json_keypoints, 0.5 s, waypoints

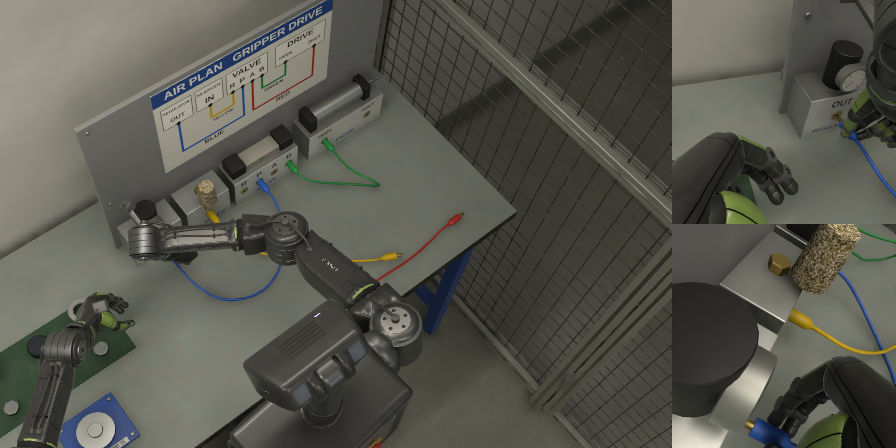R 592 -88 58, 18 18 -97, -13 -97 -20, 10, tips 16 35 123, 23 61 125, 6 60 124, -10 43 56, -22 41 51. L 516 89 124, -27 -60 -76, -96 20 19, 30, tips 15 -24 124, 24 -69 125, 6 -69 125, -10 -40 66, -21 -39 60. Base. Camera -228 342 1856, 30 -38 -88, -70 -71 6
{"right": {"points": [570.7, -109.2, 174.2, 593.9, -73.3, 61.1, 590.1, -102.5, 55.0], "thumb": [15.9, 35.1, 123.5], "index": [23.1, 60.7, 125.3], "middle": [6.2, 59.7, 124.4], "ring": [-10.1, 42.6, 55.8], "little": [-22.0, 41.5, 50.7]}, "left": {"points": [548.6, 160.8, 214.6, 492.4, 94.0, 128.5, 540.2, 84.2, 119.2], "thumb": [14.7, -24.4, 124.0], "index": [24.2, -69.0, 125.4], "middle": [6.3, -69.2, 125.3], "ring": [-9.9, -40.3, 66.1], "little": [-21.4, -39.3, 59.6]}, "base": [0.0, 0.0, 0.000]}

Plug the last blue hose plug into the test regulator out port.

{"right": {"points": [578.0, -109.4, 175.1, 600.1, -78.5, 60.9, 597.7, -97.9, 56.9], "thumb": [15.4, 49.1, 118.5], "index": [22.9, 53.0, 122.7], "middle": [5.9, 52.8, 121.4], "ring": [-10.7, 42.2, 56.3], "little": [-21.2, 40.7, 51.4]}, "left": {"points": [549.6, 160.1, 214.2, 492.5, 93.4, 128.8, 540.2, 83.5, 119.1], "thumb": [14.5, -23.8, 124.1], "middle": [6.8, -69.8, 125.0], "ring": [-9.9, -40.3, 66.2], "little": [-20.7, -39.1, 59.1]}, "base": [0.1, 0.0, 0.000]}
